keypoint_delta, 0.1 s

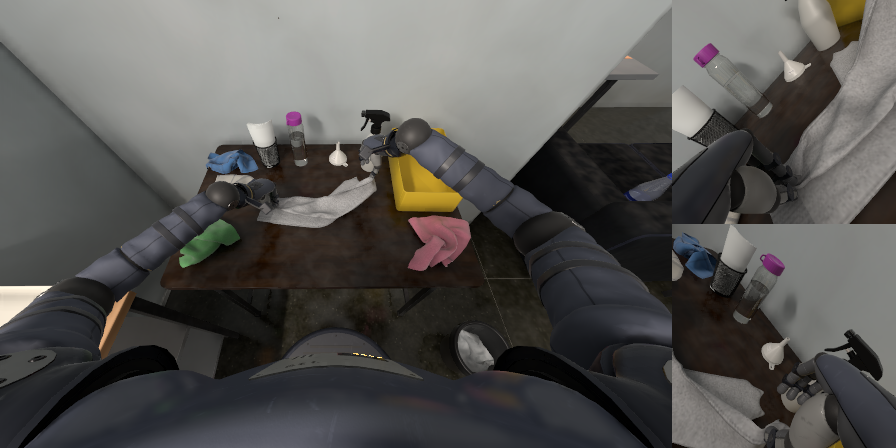R 101 487 520, -3 100 8, -42 -9 90, 40, tips 15 20 125, 21 74 126, 4 74 125, -13 75 122, -28 77 109. L -209 597 461, 5 99 13, -37 14 -92, 0, tips 15 -39 126, 22 -51 126, 4 -49 127, -13 -47 122, -28 -49 109. Base. Head 0 57. Camera 1300, 0 84 54, 100 0 0

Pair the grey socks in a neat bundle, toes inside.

R500500500502500496498499504t499500500m500500500r500499500l500499501 L500500500t502481493i498511496m501506497r500500500l500499500
